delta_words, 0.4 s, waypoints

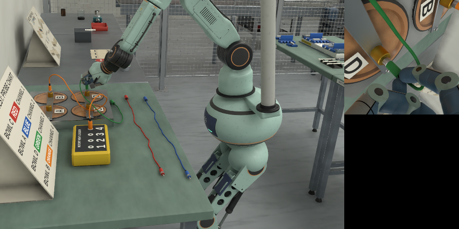R -331 589 1684, -61 62 49, -49 -78 38, 13, tips 0 28 101, 8 2 142, -7 1 142. Base. Camera 689, 2 39 92, 100 -5 0

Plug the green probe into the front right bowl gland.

R left 1 down 3 away 1 tipaway 0 close 5t500500500i505503500m494503501 B500500500
